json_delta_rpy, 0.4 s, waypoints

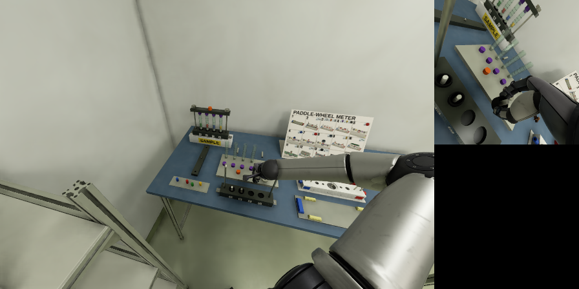R 433 -368 960, 0 0 -100, 89 -46 1, 20, tips 13 22 104, 20 54 105, 6 55 105, -9 35 47. Base. Head -24 40. Camera 128 -36 1508, 70 -31 -64, -41 -91 0

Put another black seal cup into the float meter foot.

{"arm": {"position": {"x": -24.9, "y": 31.8, "z": -44.7}, "rotation": {"roll": 0.3, "pitch": 0.4, "yaw": 0.0}, "grip": 0.06, "thumb": {"thumb_x": 1.0, "thumb_y": 17.0, "thumb_z": -5.0}, "index": {"index_x": -1.0, "index_y": -7.0, "index_z": -2.0}, "middle": {"middle_x": -1.0, "middle_y": -9.0, "middle_z": -3.0}, "ring": {"ring_x": 0.0, "ring_y": 0.0, "ring_z": -0.1}}, "base": {"forward": 0.0, "left": 0.1, "turn_left": 0.0}}
